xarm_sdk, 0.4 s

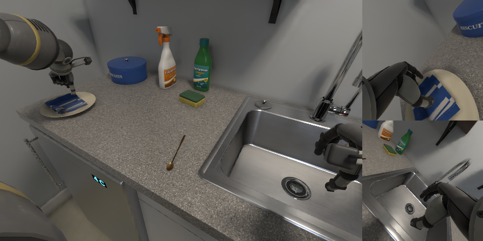R 540 -59 1061, 17 3 -98, 97 17 18, 51, tips 12 7 104, 20 71 105, 6 71 105, -8 34 55, -18 32 50. L 581 750 981, 3 10 -99, -26 -96 -11, 32, tips 13 -10 104, 13 -73 105, 5 -37 62, -8 -34 56, -18 -33 50. Camera 257 45 1288, 70 42 -58, 52 -86 0
right.set_servo_cartesian([539.8, -59.4, 1061.5, 169.9, -0.2, 100.2])
right.set_gripper_position(535)
right.move_thumb(12.2, 7.5, 104.5)
right.move_index(20.0, 70.8, 105.2)
right.move_middle(5.5, 70.8, 105.5)
right.move_ring(-8.2, 34.2, 55.3)
right.move_little(-17.7, 32.4, 49.9)
left.set_servo_cartesian([581.2, 749.8, 981.2, -173.8, -0.1, -15.4])
left.set_gripper_position(339)
left.move_thumb(12.5, -9.9, 104.4)
left.move_index(12.5, -72.7, 105.4)
left.move_middle(5.1, -36.7, 62.3)
left.move_ring(-8.4, -33.9, 55.9)
left.move_little(-17.8, -32.6, 50.0)

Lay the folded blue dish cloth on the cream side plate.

right.set_servo_cartesian([539.8, -59.3, 1061.7, 169.9, -0.2, 100.2])
right.set_gripper_position(539)
right.move_thumb(12.1, 7.8, 104.5)
right.move_index(20.8, 70.1, 105.3)
right.move_middle(5.5, 70.2, 105.6)
right.move_little(-17.4, 32.5, 50.0)
left.set_servo_cartesian([587.2, 748.1, 967.3, -176.3, -0.1, -16.8])
left.set_gripper_position(246)
left.move_thumb(12.5, -13.9, 104.4)
left.move_index(12.5, -64.2, 105.4)
left.move_middle(4.9, -36.5, 62.9)
left.move_little(-17.6, -33.1, 49.5)
